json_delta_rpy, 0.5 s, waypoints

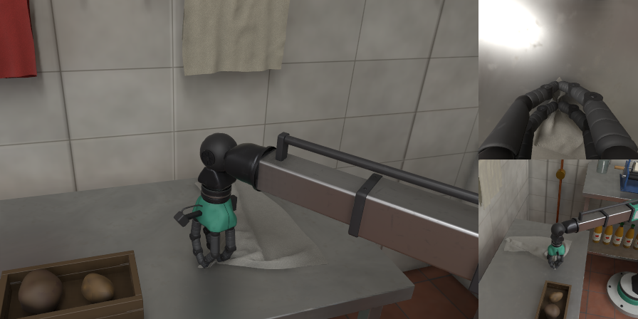R 678 493 736, -1 4 -100, 93 36 1, 0, tips 18 -5 148, 18 7 149, -18 7 147, -18 -8 147. Camera -31 702 1350, 84 -31 -46, -32 -95 5

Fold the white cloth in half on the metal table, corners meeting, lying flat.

{"arm": {"position": {"x": -0.2, "y": 0.4, "z": -0.8}, "rotation": {"roll": -0.3, "pitch": 0.1, "yaw": 0.1}, "thumb": {"thumb_x": 0.0, "thumb_y": 31.5, "thumb_z": -21.3}, "index": {"index_x": 0.0, "index_y": -43.4, "index_z": -32.2}, "middle": {"middle_x": 0.0, "middle_y": -39.4, "middle_z": -27.8}, "ring": {"ring_x": 0.0, "ring_y": 39.4, "ring_z": -26.8}}}
